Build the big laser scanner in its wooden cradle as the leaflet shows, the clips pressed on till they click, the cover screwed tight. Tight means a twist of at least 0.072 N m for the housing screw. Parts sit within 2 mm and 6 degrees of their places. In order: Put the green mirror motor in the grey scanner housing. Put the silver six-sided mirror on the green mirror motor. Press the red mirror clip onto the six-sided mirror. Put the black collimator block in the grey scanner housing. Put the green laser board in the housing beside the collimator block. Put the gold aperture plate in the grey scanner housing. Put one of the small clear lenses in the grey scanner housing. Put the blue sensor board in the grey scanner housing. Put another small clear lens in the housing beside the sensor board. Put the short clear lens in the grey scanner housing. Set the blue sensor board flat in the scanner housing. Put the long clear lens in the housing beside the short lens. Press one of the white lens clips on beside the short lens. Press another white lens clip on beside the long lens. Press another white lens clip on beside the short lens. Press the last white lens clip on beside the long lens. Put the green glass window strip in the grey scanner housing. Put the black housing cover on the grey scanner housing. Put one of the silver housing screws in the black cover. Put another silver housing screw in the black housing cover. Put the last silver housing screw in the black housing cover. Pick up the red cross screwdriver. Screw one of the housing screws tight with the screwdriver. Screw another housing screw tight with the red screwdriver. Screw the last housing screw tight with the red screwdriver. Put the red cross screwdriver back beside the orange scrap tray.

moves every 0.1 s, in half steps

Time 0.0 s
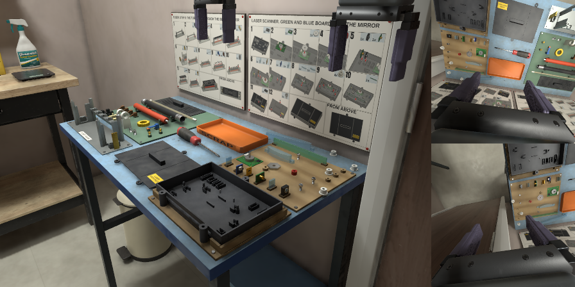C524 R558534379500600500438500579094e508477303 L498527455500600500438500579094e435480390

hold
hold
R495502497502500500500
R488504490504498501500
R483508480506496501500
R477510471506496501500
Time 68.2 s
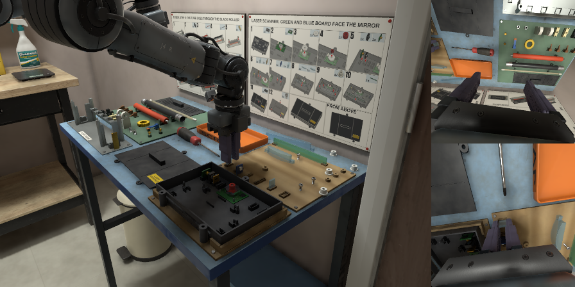C524 R504594424500600501577500564016e454504359 L459543487516598510448500585094e373501441

R500482500
R500474500
R499464492
R497454482
R490460459498502500500
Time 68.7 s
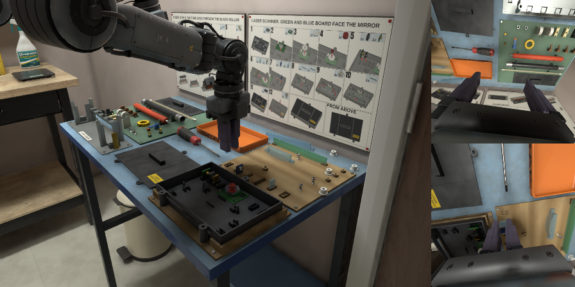C524 R504584422500600501577499564016e453504354 L459543487516598510448500585094e373501441

R485480428
R479500408500502500500e445478444
R479514406e436474455
R484518426e445478474
R490516451e464484487
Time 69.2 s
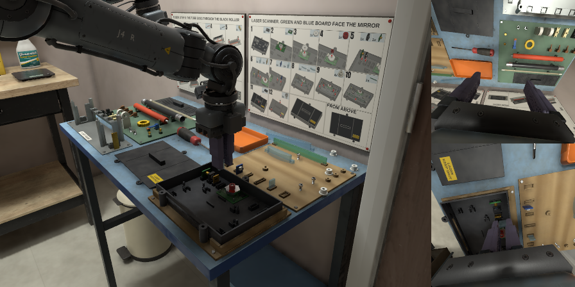C524 R499586400500600501577500563016e440498342 L458543487516598510448500585094e373502441

R494512473e481492495
R498506488e493496497
Re500500498
hold
hold
R500502500
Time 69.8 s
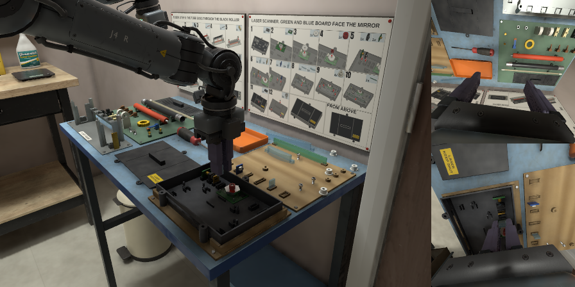C524 R499587398500600501577500563016e437497341 L459543487516598510448500585094e373502441

R500506500
R500510498
R502510498500502502500
R502510500
R500510502
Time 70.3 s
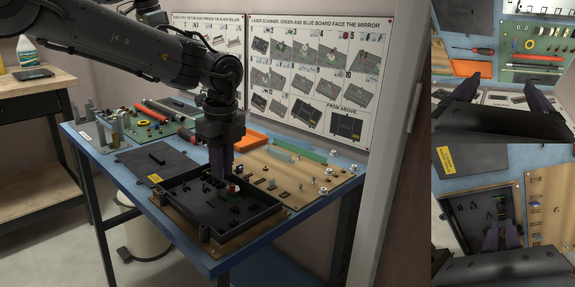C524 R499589397499600501578500563016e437498343 L459543487516598510448500585094e373502441

R500510500
R500510498
R500510500
R500510500
R500510500
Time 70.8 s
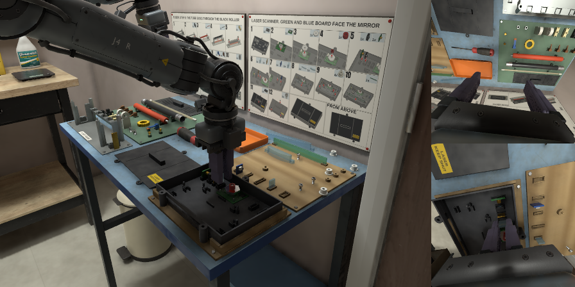C524 R499592397499600501578500563016e437498344 L459543487516598510448500585094e373502441

R500510500
R500510500
R500512500
R500510500
hold
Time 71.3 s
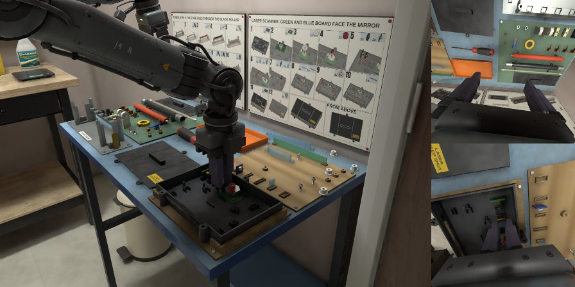C524 R499595397499600501578500563016e438498346 L459543487516598510448500585094e373502441

R500500500
hold
hold
hold
hold
hold
R500500500500500500505
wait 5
R500498500
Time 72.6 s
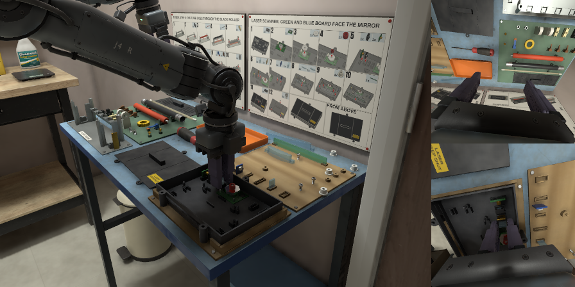C524 R499595397499600501578500563021e438498345 L459543487516598510448500585094e373502441

R500492500
R500484500
R500478500
R502472502
R508468511
